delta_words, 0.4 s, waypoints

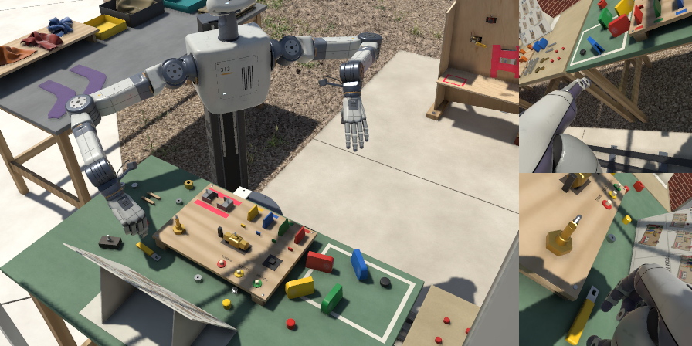R -414 1096 1004, -4 100 -5, 79 0 -61, 19, tips 15 23 125, 15 70 126, 6 44 74, -10 40 66, -21 39 60. L 286 1006 1365, 0 100 0, -1 0 100, 96, tips 17 30 115, 27 -143 97, 4 -154 102, -18 -145 97, -38 -123 85. Base. Camera 2013, -2 65 76, 100 3 0

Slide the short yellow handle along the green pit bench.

R left 3 away 2 tipaway 6 cw 32 tipright 8 close 1t500500500i500500500m500499501r500500499l500500499 L right 0t500502499i500500500l500499500 B500500500
